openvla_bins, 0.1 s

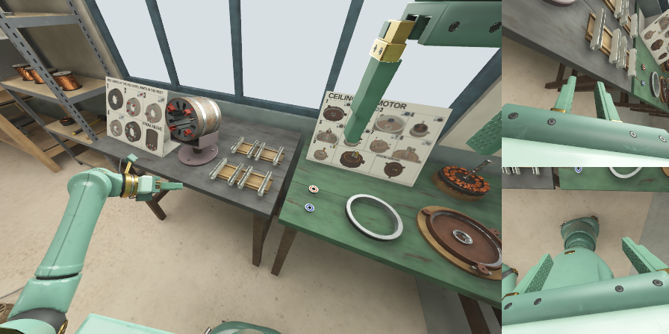R 167 -33 166, 0 71 70, 99 11 -12, 110. L -259 68 577, 65 11 75, 76 -16 -63, 30. Base. Camera 530, 0 -71 -70

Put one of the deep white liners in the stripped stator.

128 128 128 128 128 128 255 134 127 132 136 120 136 70 128 128 128
